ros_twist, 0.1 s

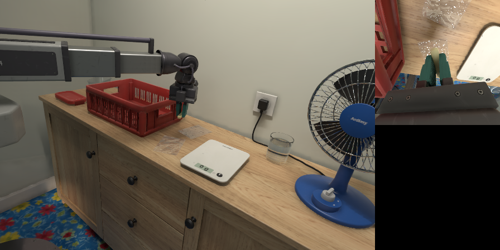R 581 -329 112, 0 0 -100, 33 -95 0, 11. Base. Camera -119 -761 427, 79 45 -40, 53 -84 10

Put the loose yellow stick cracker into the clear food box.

twist: {linear: {x: 0.000, y: 0.000, z: 0.098}, angular: {x: 0.00, y: 0.00, z: 0.00}}
gripper: {position: 0.008}
cmd_vel: {linear: {x: 0.000, y: 0.000}, angular: {z: 0.00}}
